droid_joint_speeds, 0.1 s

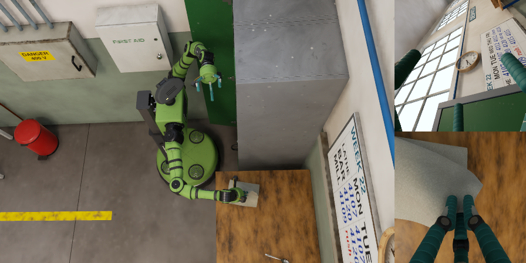R joints 112 88 -102 79 -72 75 -128, 480 -528 132, 46 25 -85, 75 41 52, 10. L joints 152 7 -90 55 0 30 -124, 331 -195 758, 9 -98 17, 10 -17 -98, 102. Torso joints 691. Camera 445 -985 2159, -11 39 -91, 99 1 -12

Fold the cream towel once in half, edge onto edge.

[0.21, 0.43, 0.42, 0.66, -0.17, 0.09, 0.65, 0.95, -0.01, -0.01, 0.00, -0.02, 0.00, 0.01, -0.01, 0.00, 0.000]
